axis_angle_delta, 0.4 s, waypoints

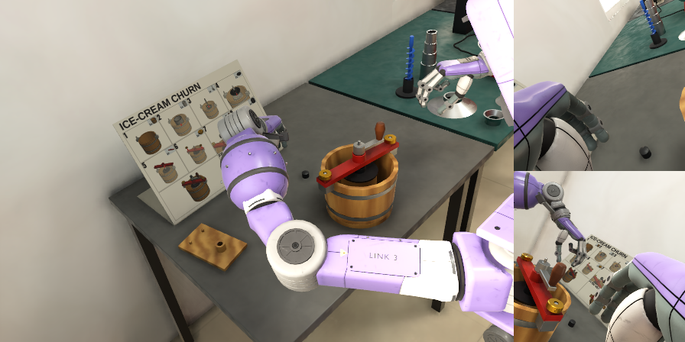R 461 -171 991, 27 45 -85, 66 56 50, 32, tips 14 23 125, 24 70 125, 6 70 126, -10 40 66. L 660 152 947, 6 -24 -97, -59 78 -23, 35, tips 15 -22 124, 23 -72 126, 6 -72 125, -10 -40 66. Base. Camera -19 678 1557, 66 -44 -61, -64 -76 -14

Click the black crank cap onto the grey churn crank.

right position: 0.0 0.0 0.0; rotation: 0.93 0.18 0.32 0.1; gripper: 3.2; thumb: 0.0 -0.1 0.0; index: 0.0 0.0 0.0; ring: 0.0 0.0 0.0
left position: 3.6 -10.8 -11.0; rotation: 0.93 0.29 0.23 14.7; gripper: 3.6; thumb: 0.0 0.0 0.0; index: 0.0 0.0 0.0; middle: 0.0 0.0 0.0; ring: 0.0 0.0 0.0
base: 0.0 0.0 0.0
